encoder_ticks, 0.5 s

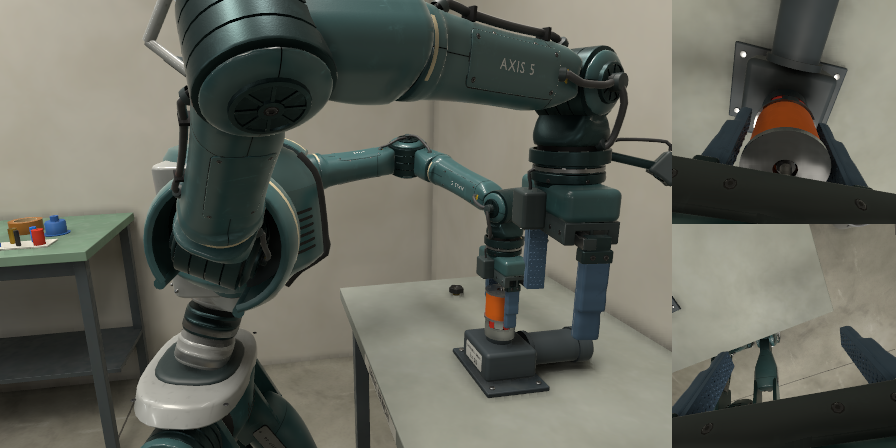R joints -23 131 32 105 126 -83 33, 409 -309 323, 0 0 -100, 0 -100 0, 110. L joints 97 25 -106 91 -84 77 73, 484 90 122, 0 0 -100, 16 -99 0, 65. Torso joints 393. Base. Camera 203 -765 523, -3 97 -25, 100 2 -3
1784,3535,2416,3246,3486,1102,2419,110,3147,2336,843,3081,1090,2922,2882,65,393,0,0,2048

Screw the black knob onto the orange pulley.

1784,3535,2415,3246,3486,1103,2420,110,3154,2338,847,3085,1095,2929,2883,78,393,0,0,2048
